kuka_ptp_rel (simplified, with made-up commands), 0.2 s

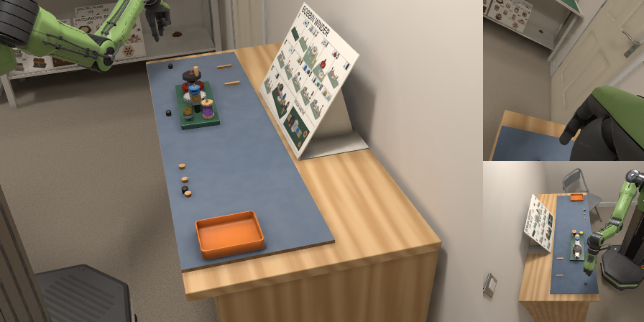R joints 49 -13 69 -83 -14, 693 -16 142, 0 0 -100, 93 36 0, 17, tips 15 24 124, 15 69 125, 6 43 74, -10 40 66. Torso joints 700. Base. Camera -622 -1205 780, 69 47 -55, 53 -85 -6

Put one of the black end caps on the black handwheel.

PTP_REL {A1 0.02, A2 0.32, A3 -3.08, A4 3.13, A5 0.52}
GRIP(16.6)
